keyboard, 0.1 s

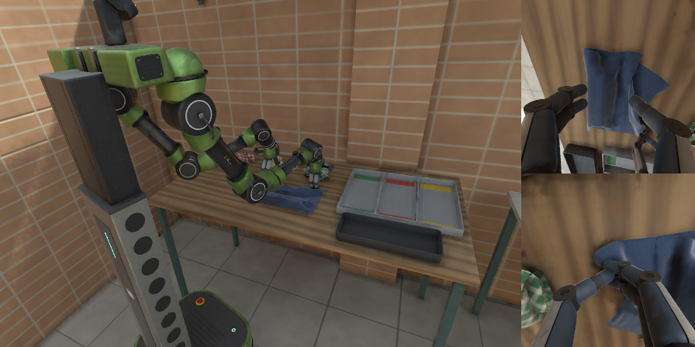R 209 735 1221, 0 100 1, -48 1 -88, 0, tips 0 0 140, 12 3 144, -12 3 144. L 3 653 1202, 0 98 -17, 50 15 85, 59, tips 0 39 146, 12 -37 147, -12 -37 147. Base. Camera 771, -4 47 88, 100 8 0

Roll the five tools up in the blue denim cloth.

R> f2 w1 L> s1 z18 thumb 0 4 0 index 0 -5 0 middle 0 -4 0
